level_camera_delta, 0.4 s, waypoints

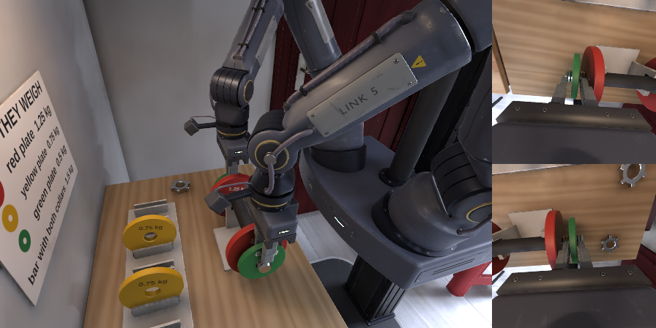R -21 404 529, 0 100 -1, -30 1 95, 15. L 47 402 317, 0 100 0, -31 0 95, 24. Base. Camera 521, 2 57 82, 100 -4 0

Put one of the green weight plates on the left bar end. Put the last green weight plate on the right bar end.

R500492500500500500511 L500493501500500500492 B500500500
